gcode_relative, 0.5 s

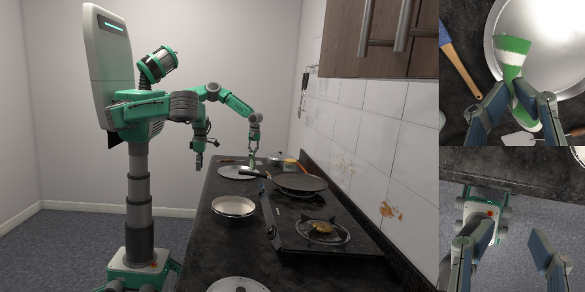R 355 -142 181, 0 -1 -100, -1 -100 1, 41. L 631 308 155, 0 0 -100, -100 1 0, 5. Base. Camera 535 -1476 612, -6 97 -23, 100 8 5

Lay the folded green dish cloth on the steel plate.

T1 G91 G1 X-0.1 Y-0.4 Z0.0
T2 G91 G1 X-22.8 Y3.1 Z-36.0 A-0.2 B-5.1 C0.4 S0.0
